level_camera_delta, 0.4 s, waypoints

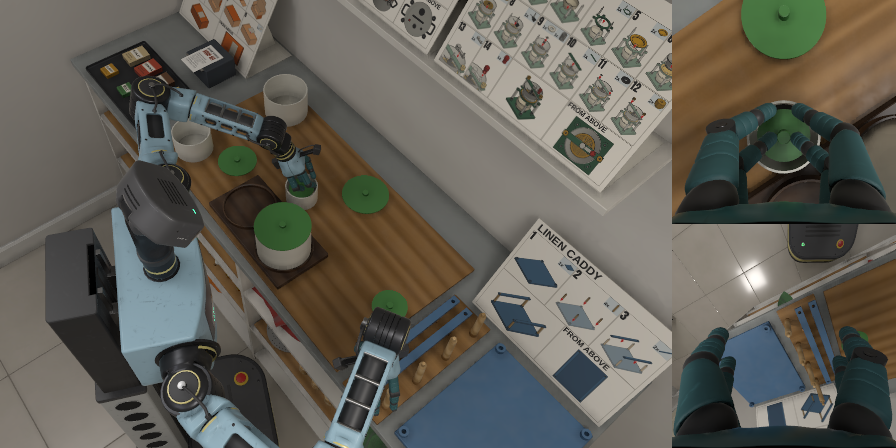R 126 1217 446, 0 100 0, -25 0 97, 112, tips 19 -66 131, 19 66 131, -19 66 131, -19 -66 131. L -28 1406 1079, 40 91 2, 6 0 -100, 15, tips 19 15 131, 19 -16 131, -19 -16 131, -19 16 131. Base. Camera 1492, 3 83 55, 100 -4 0

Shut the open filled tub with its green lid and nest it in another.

R500500500r500500500 L538479444500500500499t500500500i500500500m500500500r500500500 B500500500
